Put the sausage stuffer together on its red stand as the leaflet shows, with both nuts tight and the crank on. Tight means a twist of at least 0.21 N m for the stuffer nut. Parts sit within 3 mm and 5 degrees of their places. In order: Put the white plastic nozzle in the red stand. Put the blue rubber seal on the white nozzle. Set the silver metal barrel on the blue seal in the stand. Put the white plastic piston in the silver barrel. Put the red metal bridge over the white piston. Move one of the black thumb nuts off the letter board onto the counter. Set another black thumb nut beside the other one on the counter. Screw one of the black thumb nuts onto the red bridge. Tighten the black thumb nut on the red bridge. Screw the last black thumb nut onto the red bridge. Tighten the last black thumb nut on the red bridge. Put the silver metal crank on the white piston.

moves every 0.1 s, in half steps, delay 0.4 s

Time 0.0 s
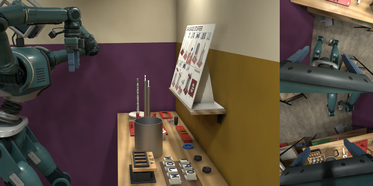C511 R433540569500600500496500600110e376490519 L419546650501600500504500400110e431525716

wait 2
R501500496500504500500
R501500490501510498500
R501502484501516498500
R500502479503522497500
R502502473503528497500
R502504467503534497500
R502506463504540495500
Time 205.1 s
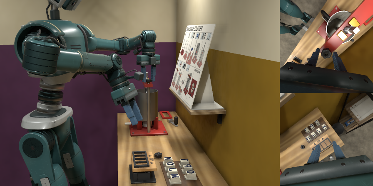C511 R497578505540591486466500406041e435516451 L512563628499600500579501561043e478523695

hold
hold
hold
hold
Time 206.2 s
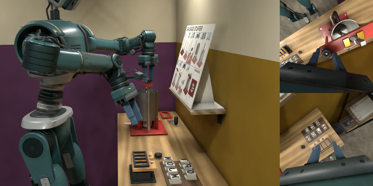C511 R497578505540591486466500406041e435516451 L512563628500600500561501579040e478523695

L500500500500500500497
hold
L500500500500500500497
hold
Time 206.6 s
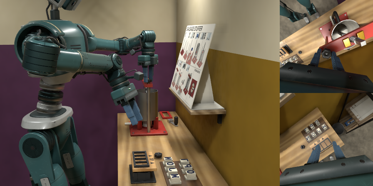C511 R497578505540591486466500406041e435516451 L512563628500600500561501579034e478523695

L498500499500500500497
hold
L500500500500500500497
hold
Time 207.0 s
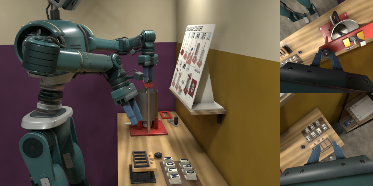C511 R497578505540591486466500406041e435516451 L512563628500600500561500579028e478523695

L500500500500500500497
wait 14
L500500500500510500500
L500500500500540500500
L500500500500568500500
L500500500500578500500
L500500500500578500500
L500500500500578500500
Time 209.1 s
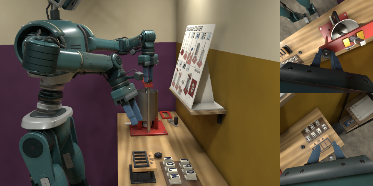C511 R497578505540591486466500406041e435516451 L512563628500600500563500577028e478523695

L500500500500578500500
L500500500500578500500
L500500500500580500500
L500500500500580500500
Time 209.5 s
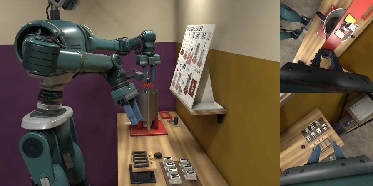C511 R497578505540591486466500406041e435516451 L512563628500600500597500526028e478523694

L500500500500578500500
L500500500500578500500
L500500500500580500500
L498500499500578500500
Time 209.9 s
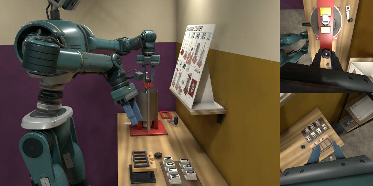C511 R497578505540591486466500406041e435516451 L511563628500600500597500474028e478523694

L498500499500578500500
L500500500500578500500
L500500500500580500500
L500500500500580500500
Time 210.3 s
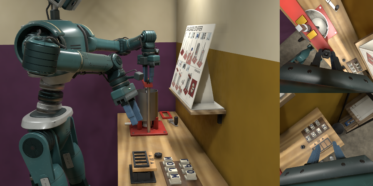C511 R497578505540591486466500406041e435516451 L511563629500600500559500419028e479523694

L500500500500578500500
L500500500500578500500
L500500500500578500500
L500500500500568500500
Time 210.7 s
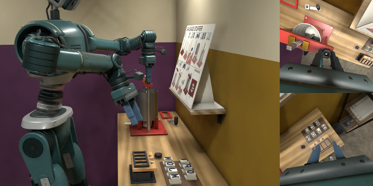C511 R497578505540591486466500406041e435516451 L511563629500600500511500401028e479524694

L500500500500538500500
L500500500500512500500
hold
hold
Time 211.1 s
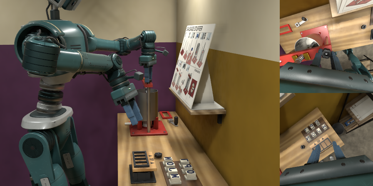C511 R497578505540591486466500406041e435516451 L511563629500600500453500412028e479524694

L500500500500500500515
hold
hold
hold
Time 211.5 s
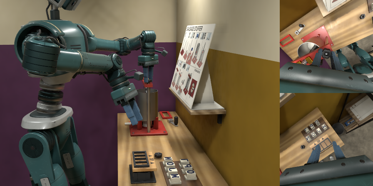C511 R497578505540591486466500406041e435516451 L511563629500600500438500421028e479524694

hold
hold
hold
hold
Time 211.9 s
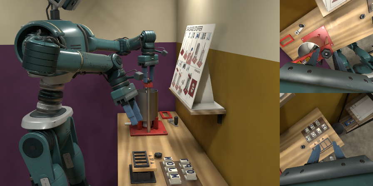C511 R497578505540591486466500406041e435516451 L511563629500600500438500421043e479524694

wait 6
L500500500500492500500
L500500500500470500500
L500500500500448500500
L500500500500440500500
L500500500500438500500
L500500500500438500500
L500500500500438500500
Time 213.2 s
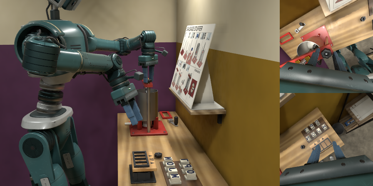C511 R497578505540591486466500406041e435516451 L511563629500600500451500413043e479524694

L500500500500440500500
L500500500500440500500
L500500500500440500500
L498500499500440500500
